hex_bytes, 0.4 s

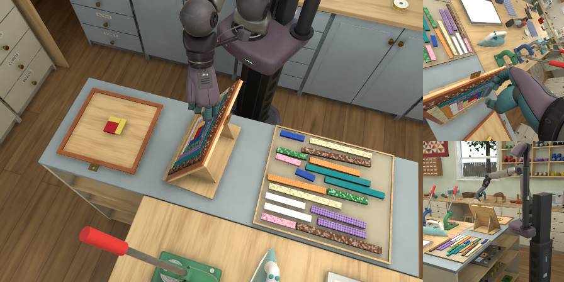R -8 685 455, -12 98 17, 22 19 -96, 28, tips 15 25 124, 23 68 125, 7 68 126, -10 40 66, -22 39 59. Base. Camera 1894, 1 89 45, 100 -1 0

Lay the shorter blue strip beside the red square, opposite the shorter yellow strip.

CAFA2688878289BB11B4E800800800800800800800800800800800800800800800800800800
